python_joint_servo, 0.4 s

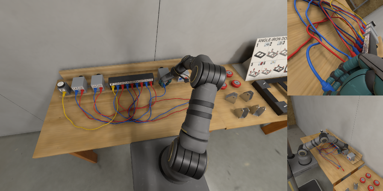R joints 27 50 9 78 -147 -66 49, 521 -69 906, 11 0 -99, 0 100 0, 9, tips 12 28 104, 19 49 105, 5 48 105. Torso joints 591. Base. Head -9 55. Camera 11 147 1552, 57 -9 -82, -15 -99 0
arm.servo_j([0.479, 0.867, 0.160, 1.369, -2.569, -1.144, 0.863])
arm.gripper.move(0.009)
arm.move_thumb(0.012, 0.028, 0.104)
arm.move_index(0.019, 0.049, 0.105)
arm.move_middle(0.005, 0.048, 0.105)
torso.move(0.591)
base.move(0.000, 0.000, 0.000)
head.move(-0.151, 0.958)

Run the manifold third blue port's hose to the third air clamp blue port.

arm.servo_j([0.446, 0.881, 0.125, 1.335, -2.540, -1.155, 0.845])
arm.gripper.move(0.000)
arm.move_thumb(0.015, 0.050, 0.096)
arm.move_index(0.018, 0.039, 0.101)
arm.move_middle(0.004, 0.037, 0.100)
head.move(-0.150, 0.958)
